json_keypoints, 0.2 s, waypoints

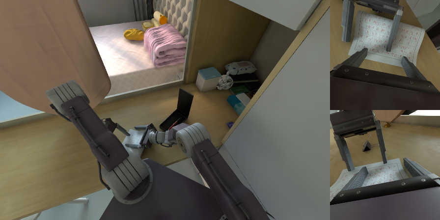R 278 379 18, -13 89 -44, 99 15 1, 110. L 218 403 18, 10 -59 -80, -99 -16 0, 103. Camera 9 36 763, 56 27 -78, 43 -90 0
{"right": {"points": [293.7, 272.2, 70.4, 213.4, 369.0, 17.4, 341.8, 389.1, 18.8]}, "left": {"points": [206.5, 473.4, 114.5, 157.3, 393.2, 17.8, 279.0, 413.1, 18.1]}}

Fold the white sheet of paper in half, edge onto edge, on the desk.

{"right": {"points": [292.0, 267.0, 89.1, 211.5, 363.8, 36.4, 339.9, 384.0, 37.6]}, "left": {"points": [207.1, 473.4, 112.7, 157.9, 393.4, 15.8, 279.9, 413.2, 16.3]}}
